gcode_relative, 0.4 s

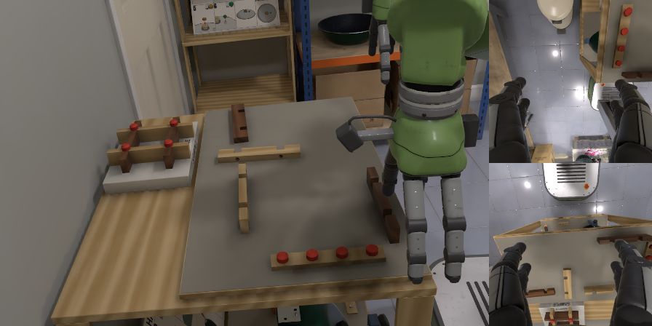R 388 -13 229, 0 0 -100, 0 100 0, 126, tips 18 -74 147, 18 74 147, -18 74 147, -18 -74 147. L 449 486 229, 0 0 -100, 0 -100 0, 126, tips 18 74 147, 18 -74 147, -18 -74 147, -18 74 147. Base. Camera 582 931 606, 11 -84 -53, -99 -6 -11

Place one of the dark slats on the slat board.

T1 G91 G1 X-0.8 Y-2.6 Z0.1
T2 G91 G1 X-0.9 Y-2.7 Z1.6
M100 (base) 4.9 9.4 0.3
